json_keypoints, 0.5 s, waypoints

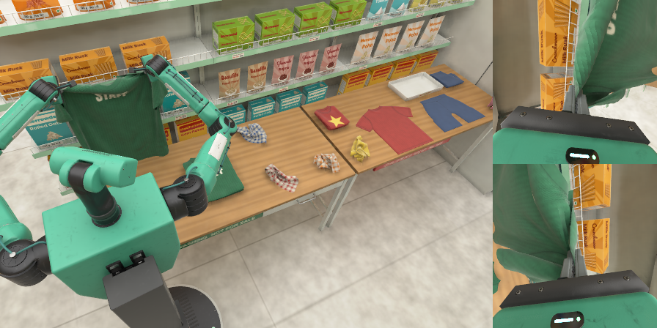R 812 -334 1474, 81 9 -57, 57 6 82, 3. L 835 41 1472, 80 -17 -57, -56 12 -82, 3. Base. Camera -511 -99 2359, 54 -33 -77, -48 -87 4
{"right": {"points": [714.1, -345.7, 1542.4, 805.2, -335.2, 1464.1, 818.4, -333.8, 1483.1]}, "left": {"points": [738.4, 60.6, 1540.4, 828.2, 41.9, 1462.3, 840.9, 39.2, 1480.8]}, "base": [0.0, 0.0, 0.000]}

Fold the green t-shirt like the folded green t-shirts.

{"right": {"points": [716.3, -319.7, 1542.9, 806.6, -308.9, 1463.6, 821.3, -307.3, 1484.8]}, "left": {"points": [737.9, 86.6, 1540.0, 828.6, 68.6, 1462.9, 839.8, 66.2, 1479.3]}, "base": [0.0, -16.8, -0.009]}
